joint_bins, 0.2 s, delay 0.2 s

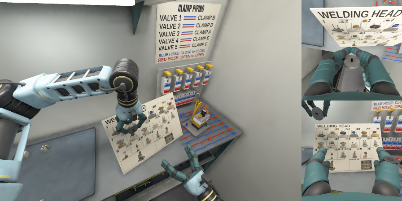R joints -38 36 -22 133 8 10 94, 358 -65 1011, 77 64 7, 64 -77 0, 112, tips 19 -66 131, 19 66 131, -19 66 131, -19 -66 131. L joints 102 43 -82 121 -81 104 29, 389 135 1143, 11 10 -99, 65 -76 0, 0, tips 19 5 131, 19 -6 131, -19 -27 131, -19 28 131. Torso joints 765. Base. Camera 137 13 1477, 77 12 -62, 16 -99 0

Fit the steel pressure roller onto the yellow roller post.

128 128 128 128 128 128 128 255 128 128 128 128 128 128 128 128 128 128 128 128 128 123 128 124 127 128 129 0 128 128 128 128 128 128 128 128 128 128 128 128 128 128 128 128
